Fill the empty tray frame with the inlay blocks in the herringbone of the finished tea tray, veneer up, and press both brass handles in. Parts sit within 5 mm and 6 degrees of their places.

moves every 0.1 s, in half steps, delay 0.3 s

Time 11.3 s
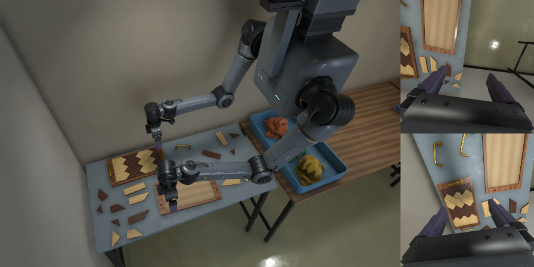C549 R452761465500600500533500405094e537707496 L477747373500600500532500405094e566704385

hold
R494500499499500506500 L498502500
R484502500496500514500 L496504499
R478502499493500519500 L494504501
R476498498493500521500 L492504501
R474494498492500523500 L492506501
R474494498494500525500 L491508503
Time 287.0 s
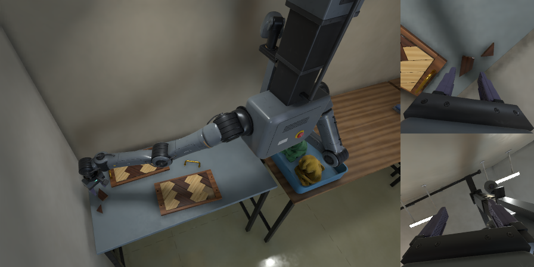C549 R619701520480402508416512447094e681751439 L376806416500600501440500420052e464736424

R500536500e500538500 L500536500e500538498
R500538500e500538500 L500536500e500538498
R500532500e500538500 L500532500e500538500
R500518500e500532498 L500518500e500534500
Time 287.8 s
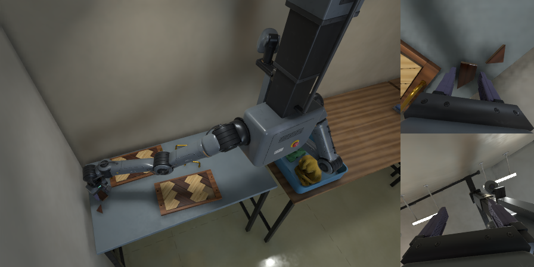C549 R619714520480402508416512447094e681767439 L376820416500600501440500420052e465753424

hold
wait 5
L500504500
L500506500500498500500
L500508500
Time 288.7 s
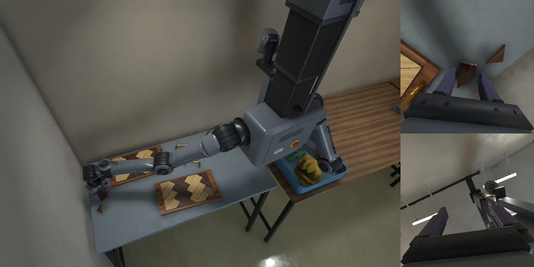C549 R619714520480402508416512447094e681767439 L376820416500600501440500420052e465753424

L500510500
L500512498
L500510498
L500508500
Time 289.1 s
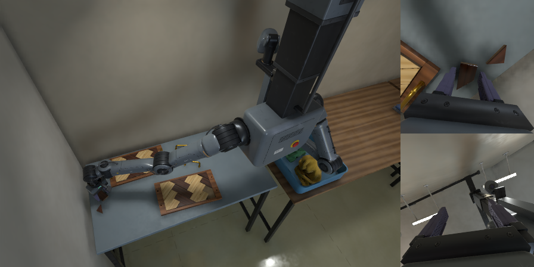C549 R619714520480402508416512447094e681767439 L376822416500600501440500420052e464753424

L500506502
hold
hold
hold
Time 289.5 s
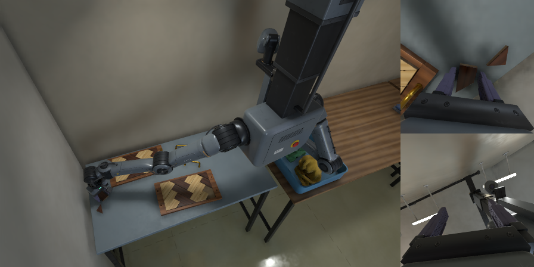C549 R619714520480402508416512447094e681767439 L376824416500600500440500420052e464752424

hold
hold
L500500500500500500495
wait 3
L500500500500500500495
hold
